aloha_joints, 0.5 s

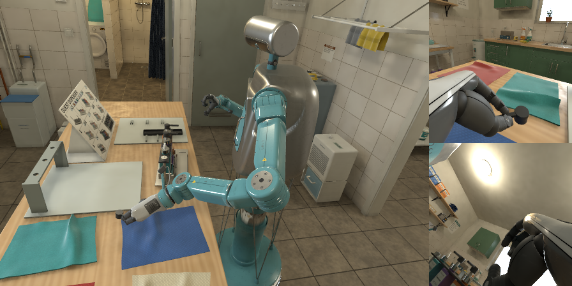R joints -13 13 23 119 121 -74 -77, 332 -189 204, 40 84 -37, 16 33 93, 22, tips 17 21 106, 17 72 108, 6 44 74. L joints -12 72 -16 113 -9 -53 150, 460 488 83, 70 -16 -69, -32 -94 -11, 0, tips 16 -36 124, 17 -54 125, 6 -45 63. Torso joints 392. Base. Camera 143 1080 740, 8 -87 -49, -99 -13 8
[-0.210, 1.259, -0.272, 1.969, -0.154, -0.926, 2.619, 0.00, 0.016, -0.036, 0.124, 0.017, -0.054, 0.125, 0.006, -0.045, 0.063, -0.228, 0.233, 0.399, 2.073, 2.108, -1.290, -1.336, 0.23, 0.017, 0.021, 0.106, 0.017, 0.072, 0.108, 0.006, 0.044, 0.074, 0.392, 0.000, 0.000, 0.000]

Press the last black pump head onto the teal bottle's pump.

[0.003, 0.956, -0.454, 2.124, -0.279, -1.311, 2.449, 0.00, 0.017, -0.046, 0.121, 0.019, -0.043, 0.121, 0.006, -0.045, 0.062, -0.228, 0.233, 0.399, 2.075, 2.107, -1.289, -1.335, 0.23, 0.017, 0.021, 0.106, 0.017, 0.073, 0.108, 0.006, 0.044, 0.074, 0.391, 0.000, 0.000, 0.000]
